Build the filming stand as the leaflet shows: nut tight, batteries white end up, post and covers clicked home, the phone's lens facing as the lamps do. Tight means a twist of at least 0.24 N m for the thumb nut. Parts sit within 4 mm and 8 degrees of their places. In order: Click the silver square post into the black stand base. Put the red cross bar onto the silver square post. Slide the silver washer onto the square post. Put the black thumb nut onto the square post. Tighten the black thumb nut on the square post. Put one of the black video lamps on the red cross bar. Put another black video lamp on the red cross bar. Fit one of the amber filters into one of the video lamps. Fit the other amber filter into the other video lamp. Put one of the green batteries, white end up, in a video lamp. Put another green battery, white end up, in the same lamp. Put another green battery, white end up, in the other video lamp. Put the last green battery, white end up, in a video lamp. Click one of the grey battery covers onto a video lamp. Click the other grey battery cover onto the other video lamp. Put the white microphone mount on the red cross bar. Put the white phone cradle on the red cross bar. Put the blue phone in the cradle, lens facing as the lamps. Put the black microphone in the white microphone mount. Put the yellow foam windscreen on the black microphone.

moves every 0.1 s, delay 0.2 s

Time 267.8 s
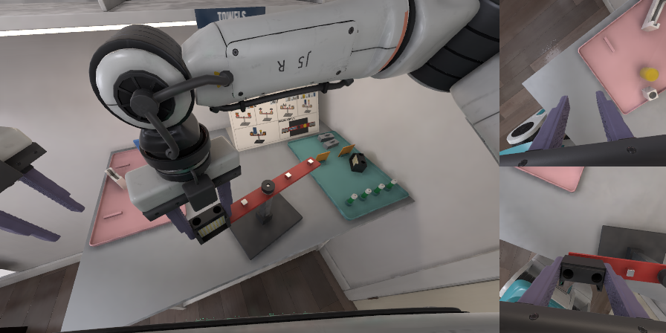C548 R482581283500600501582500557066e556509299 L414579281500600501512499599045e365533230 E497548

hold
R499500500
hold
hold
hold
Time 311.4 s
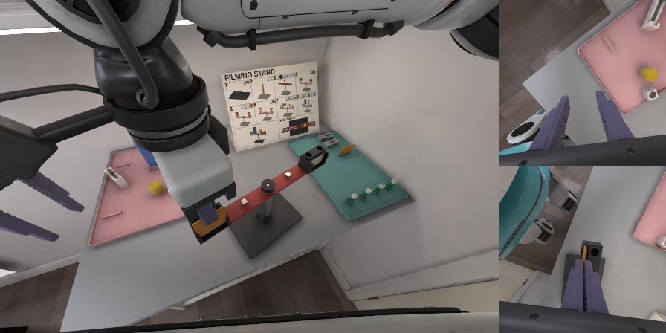C548 R486566279499600500443499582002e559500296 L414578281500600501512499599045e365533230 E497548

R500501500
R500501500
R500502500
hold
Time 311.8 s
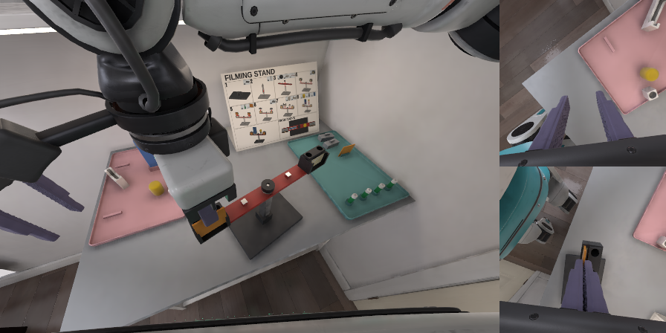C548 R486567279499600500443499582002e559500296 L414578281500600501512499599045e365533230 E497548

R500501500
R500501500
R500501500
R500501500
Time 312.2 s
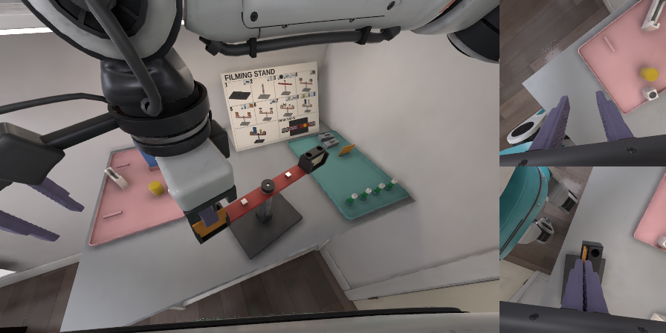C548 R486567279499600500443499582002e559500296 L414578281500600501512499599045e365533230 E497548

R500502500
hold
R500501500
R500501500
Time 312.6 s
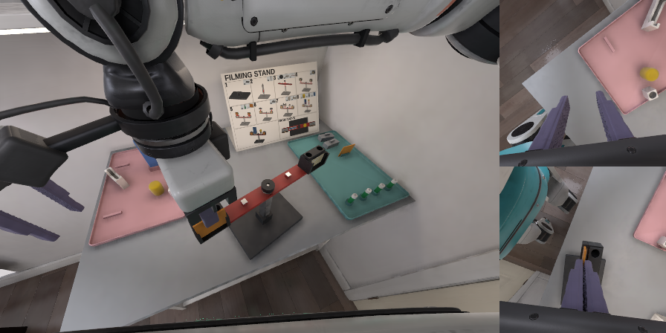C548 R486568280499600500443499582002e559501296 L414578281500600501512499599045e365533230 E497548

R500502500
hold
R500501500
R500501500
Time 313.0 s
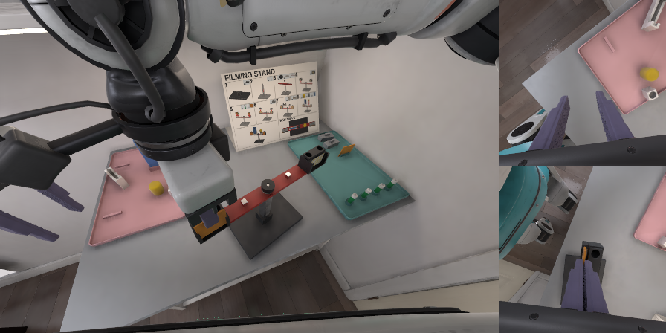C548 R486569280499600500443499582002e559501296 L414578281500600501512499599045e365533230 E497548

R500502500
hold
R500501500
R500501500
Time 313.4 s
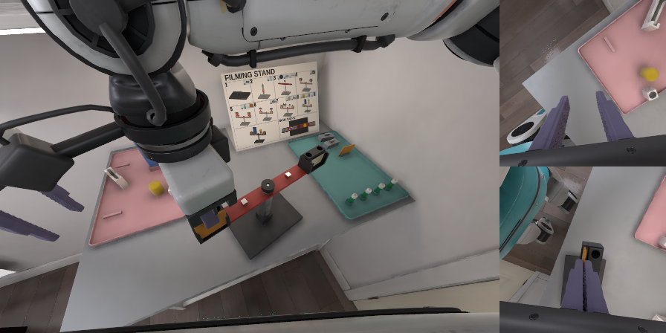C548 R486569280499600500443499582002e559501296 L414578281500600501512499599045e365533230 E497548

R500502500
hold
R500501500
R500501500
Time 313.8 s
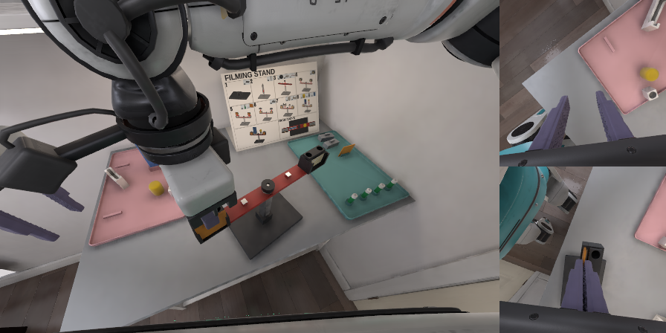C548 R486570280499600500443499582002e559502297 L414578281500600501512499599045e365533230 E497548

R500501500
R500502500
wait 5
R501501501
hold
R500500500
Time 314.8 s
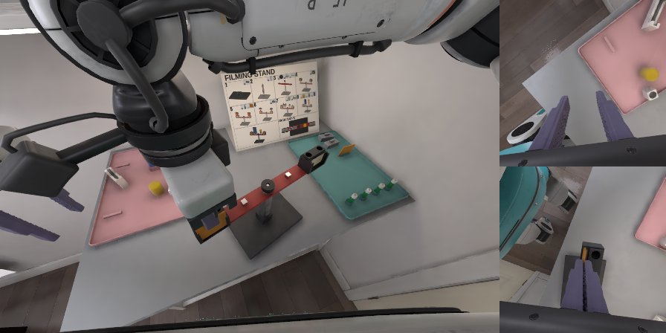C548 R486570279500600501443499582002e558502297 L414578281500600501512499599045e365533230 E497548

hold
hold
hold
hold
R500500500500500500516
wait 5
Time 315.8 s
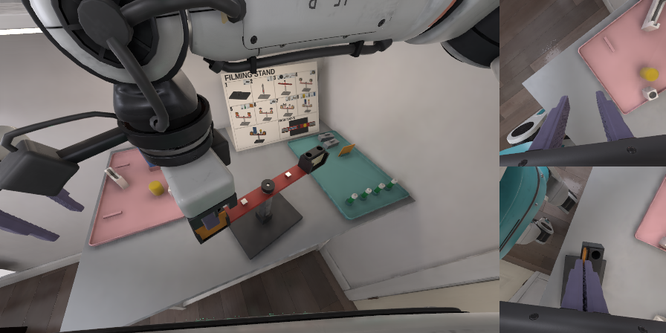C548 R486570279499600501443499582002e559502297 L414578281500600501512499599045e365533230 E497548

hold
hold
hold
R500488500
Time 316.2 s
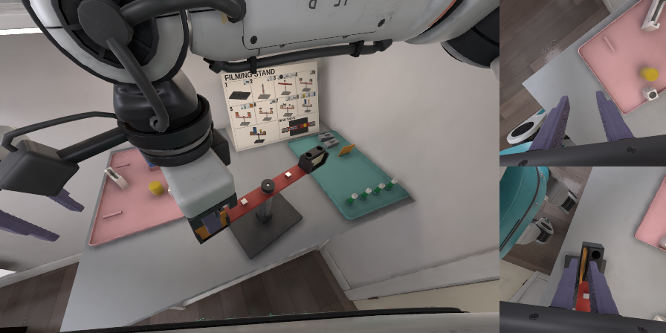C548 R486570279499600500443499582018e559502297 L414578281500600501512499599045e365533230 E497548

R500478501
R500481501
R502491503
R506496506500501500500
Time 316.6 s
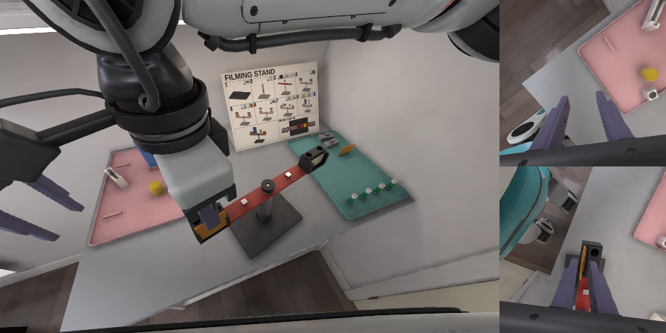C548 R486565280499600501443499582018e559500296 L414578281500600501512499599045e365533230 E497548

R510498510
R514499515
R518499520500501499500
R524498526
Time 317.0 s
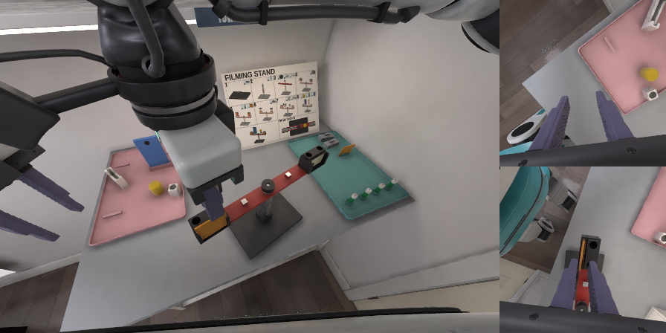C548 R488563282499600501444499583018e562499296 L414578281500600501513499599045e365533230 E497548

R528498530500501500500
R531498532
R532498533500501500500
R532499535
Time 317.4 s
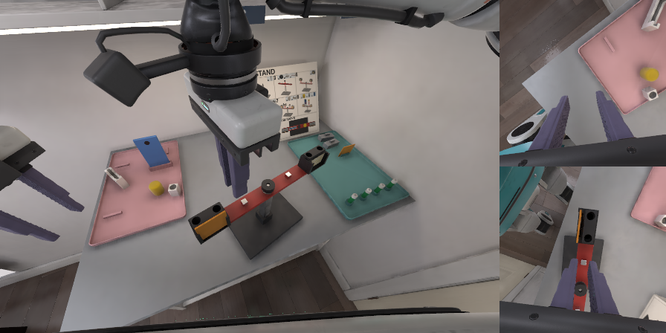C548 R498562293499600500445499583018e573502296 L414578281500600501512499599045e365533230 E497548

R531500535501501499500e524505496
R531501532501502499500
R530502529
R530503527500502500500
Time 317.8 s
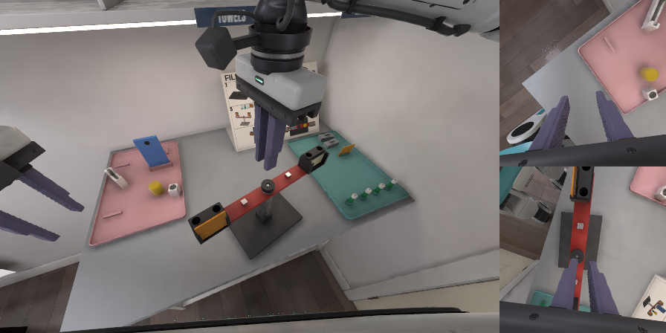C548 R512562308499600500446499584018e585507295 L414579281500600501512499599045e365533230 E497548

R531502526500503500500
R532503527500503499500
R533506528501503499500
R533509527501503500500
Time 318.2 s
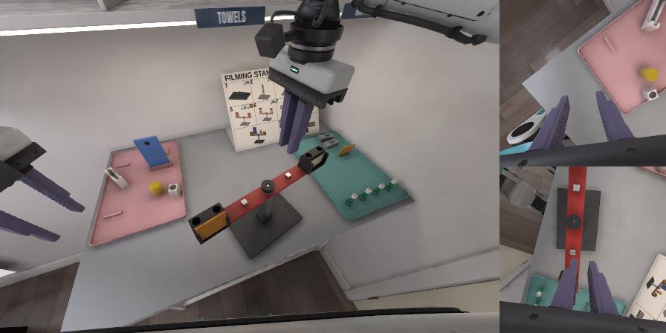C548 R526563320499600500449499586018e594510293 L414579281500600501513499599045e365533230 E497548

R532510526500503500500
R532512526500503499500
R529512525
R518507515501501500500
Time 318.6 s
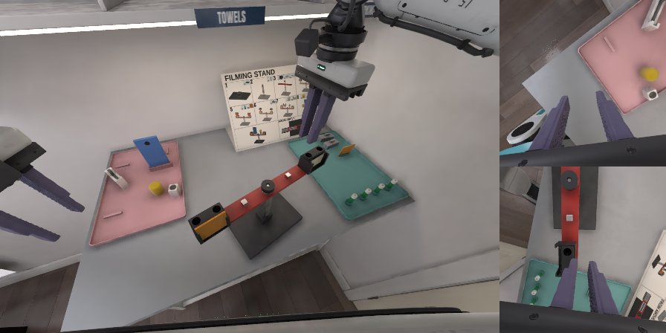C548 R540566333499600500453499588018e601515291 L414579281500600501512499599045e365533230 E497548

R506502505
hold
hold
hold
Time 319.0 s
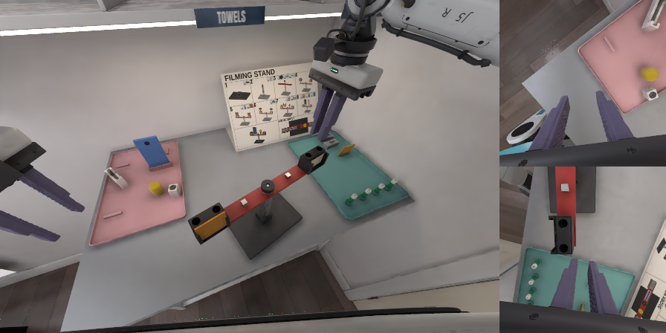C548 R549570339499600500454499589018e603517291 L414579281500600501512499599045e365533230 E497548

hold
R512505510500501500500e502499498
R525510520500503500500
R530511524500503500500
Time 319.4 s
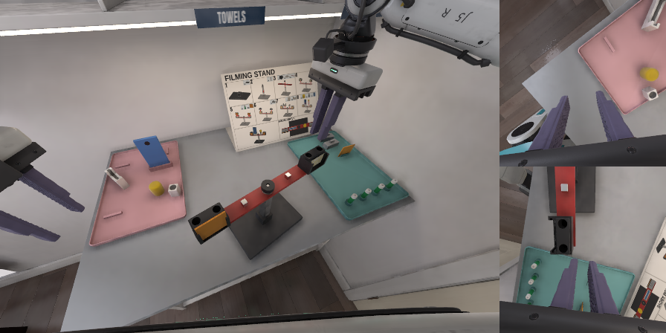C548 R549570340499600501454499589018e603517291 L414579281500600501513499599045e365533230 E497548

R530512524500502500500
R530512523500502500500
R531514522500502499500
R530515521501502499500
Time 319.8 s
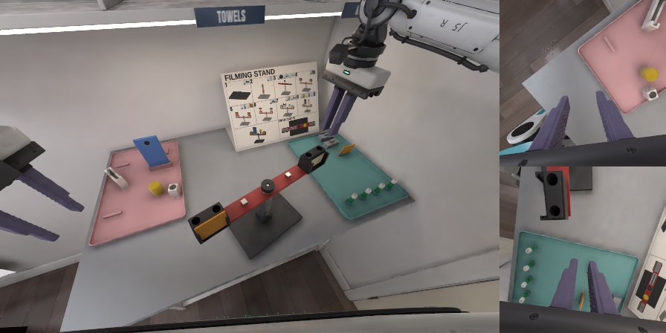C548 R562574350499600500458499591018e605519290 L414578281500600501512499599045e365533230 E497548

R529516520501502500500
R529517520501502500500
R528518519
R526518517501501499500
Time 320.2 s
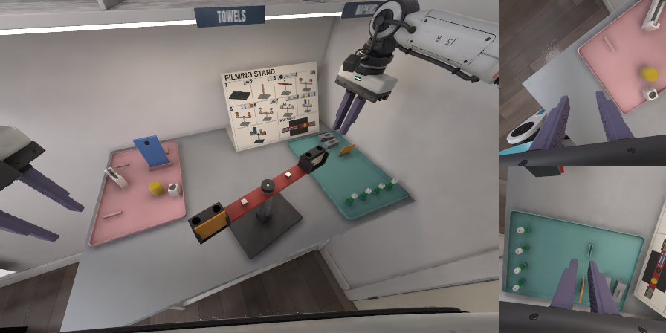C548 R576581359499600500461499592018e605523291 L414578281500600501513499599045e365533230 E497548

R525518515500502499500
R524518514
R523519514501501500500
R522519512501502500500
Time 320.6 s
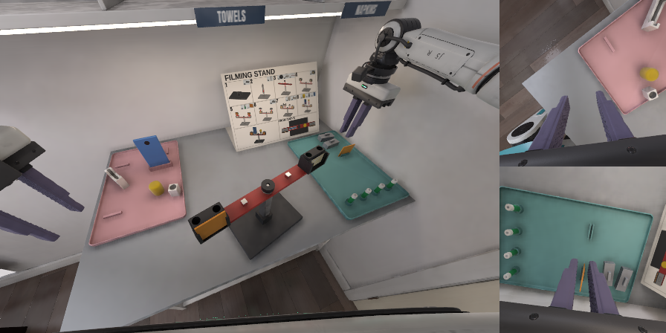C548 R587589367500600500463500593018e602527294 L414578281500600501512499599045e365533230 E497548

R519519511
R517519510
R515519509
R512519509
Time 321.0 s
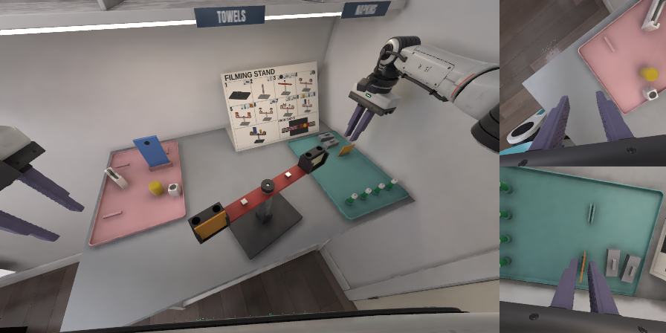C548 R596598372499600500465499593018e597531297 L414578281500600501512499599045e365533230 E497548

R510517508
R506511504
hold
hold
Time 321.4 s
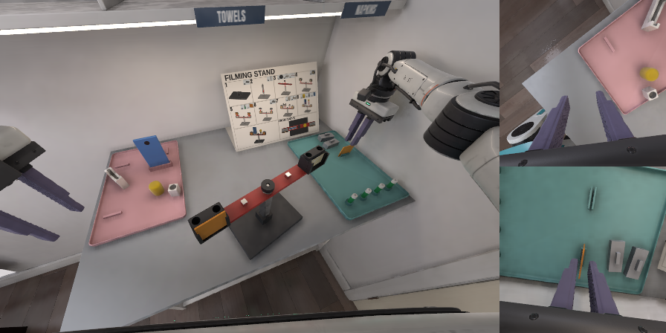C548 R601606375499600500464499593018e586537301 L414578281500600501512499599045e365533230 E497548

hold
hold
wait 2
R501502500500501498500e512499496
R501504499501501496500
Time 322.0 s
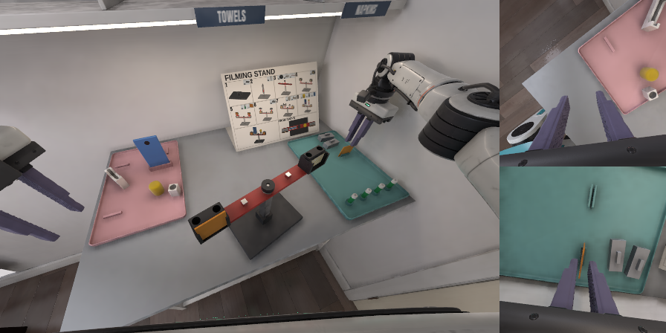C548 R602606375500600501464499593018e584537302 L414578281500600501513499599045e365533230 E497548

R501506499501500496500
R501507500502500497500
R500507499501500498500
R500507499
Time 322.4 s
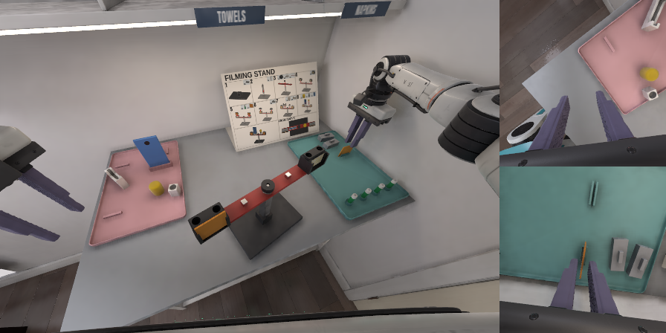C548 R602608375504600502465500594018e591537300 L414579281500600501513499599045e365533230 E497548

R500507499
R500506500
hold
hold
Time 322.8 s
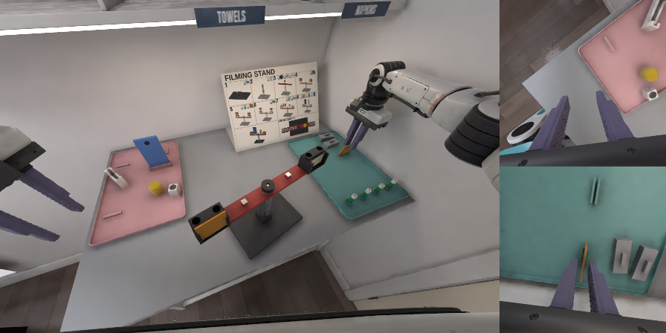C548 R602611374506600503465500594018e594538298 L414579281500600501512499599045e365533230 E497548

hold
R500500500500500500493
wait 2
R500500500500500500495
R500500500500500500496
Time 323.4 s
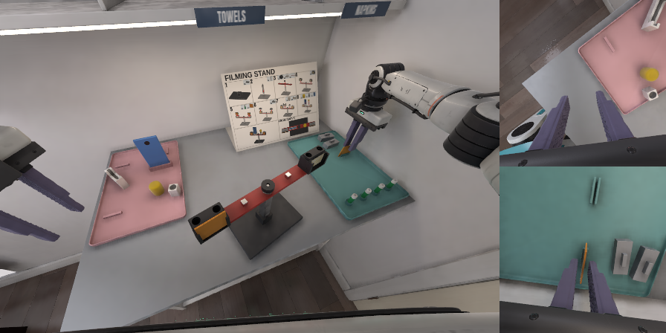C548 R602611374506600503465500594015e594539298 L414579281500600501512499599045e365533230 E497548

hold
R500500500500500500497
hold
hold
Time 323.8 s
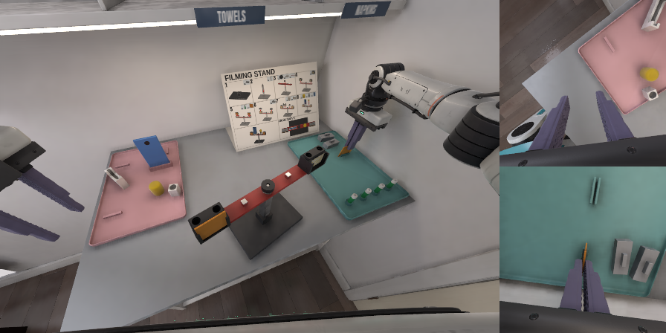C548 R602611374506600503465500594004e594539298 L414579281500600501512499599045e365533230 E497548

hold
R500495500
R500488499500500500504
R500483499
R500482499
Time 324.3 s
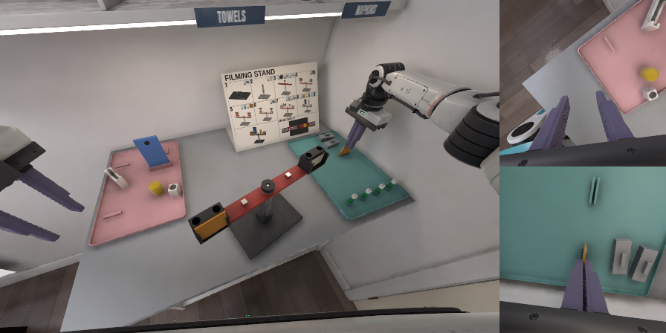C548 R602611375506600503465499594002e594538298 L414579281500600501512499599045e365533230 E497548

R498482498
R495481497
R494482494
R494483492
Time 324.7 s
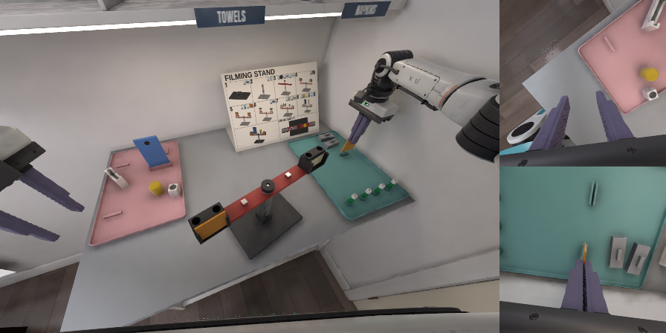C548 R602603374506600503465499594002e596534298 L414579281500600501512499599045e365533230 E497548

R495486492
R494488494
R496493496
hold
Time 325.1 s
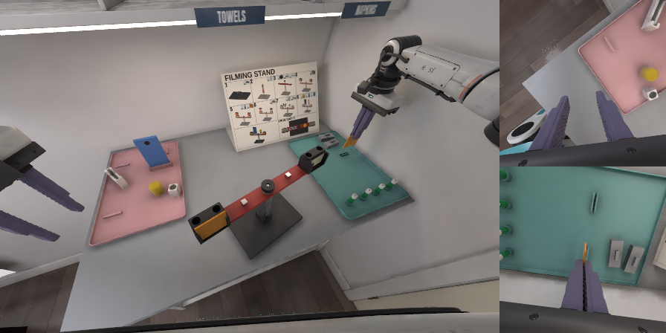C548 R599596371506600503465499594002e600530295 L414579281500600501512499599045e365533230 E497548

hold
hold
hold
R495494496
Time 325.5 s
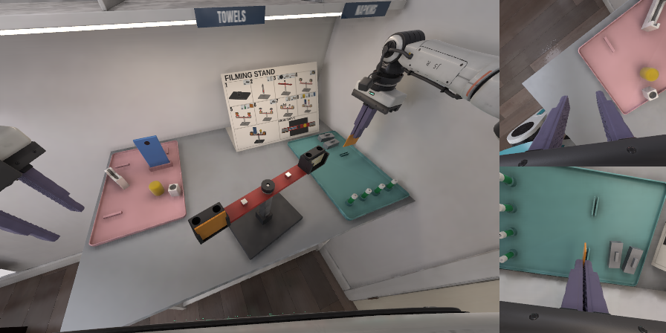C548 R598594370506600503465499594002e601529294 L414579281500600501512499599045e365533230 E497548

R491488492500499499500
R488484489500498500500
R486484488
R485483487499498500500
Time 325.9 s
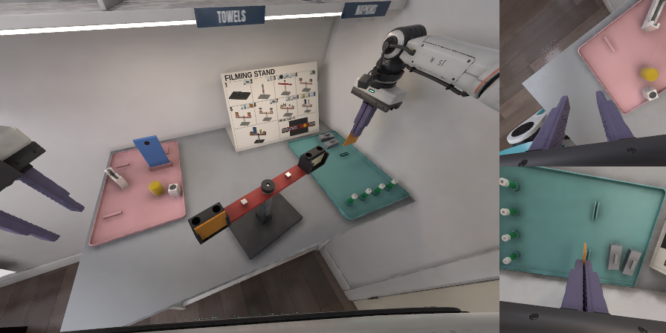C548 R596590368507600503464499593002e603528293 L414579281500600501512499599045e365533230 E497548

R483483486499498500500
R482482485500498500500
R481482483500498500500
R481482482499497501500e505488493
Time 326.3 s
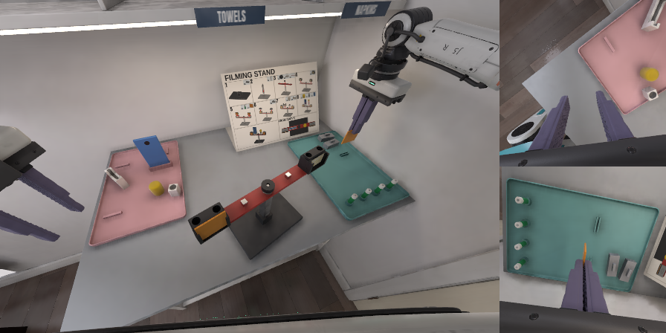C548 R589583362507600503461499592002e607524290 L414579281500600501512499599045e365533230 E497548

R481481481499497501500
R480481480499497500500
R480481480
R480483481499498500500
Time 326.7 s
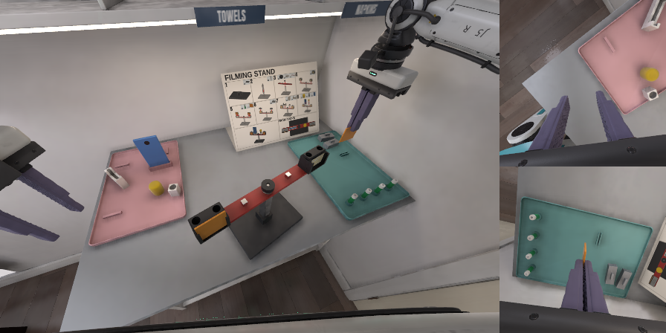C548 R580574354506600504458499591002e610519287 L414578281500600501512499599045e365533230 E497548

R480484480500497500500
R480484479500496500500
R480483477499495501500
R480483477499495501500
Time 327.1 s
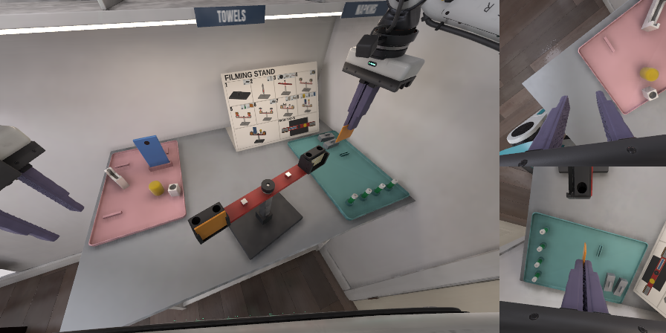C548 R571567345507600504454499589002e611516285 L414578281500600501512499599045e365533230 E497548

R480485478499495500500
R479487480499495500500
R478489482499496500500e495488499
R480493482500496500500e495484497
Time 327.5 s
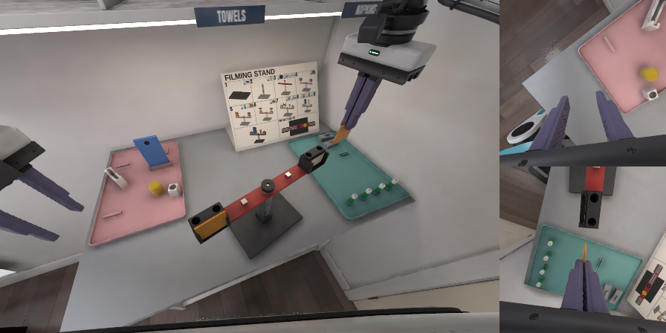C548 R561559334506600504446500584002e610512284 L414578281500600501512499599045e365533230 E497548

R480497483500497501500
R480503485
R480507487499499500500
R482510488
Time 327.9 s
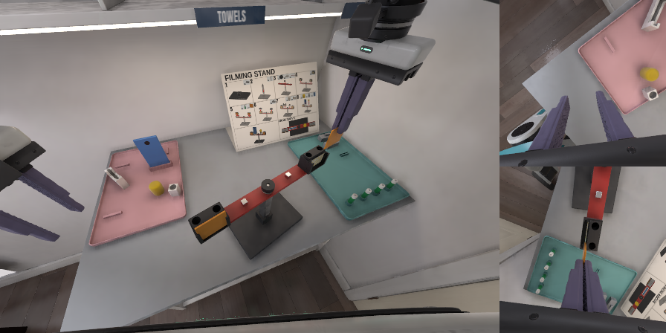C548 R553557328505600505443499582002e609508283 L414579281500600501513499599045e365533230 E497548

R485511489
R492507493
hold
hold
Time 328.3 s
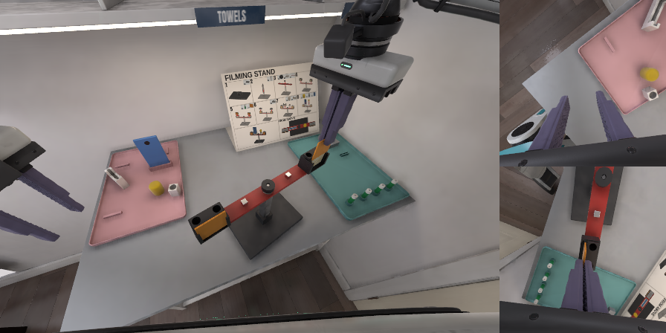C548 R546562323506600504442500582002e606508285 L414579281500600501512499599045e365533230 E497548

R500500500
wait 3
R501500500
R502500500
R502500499
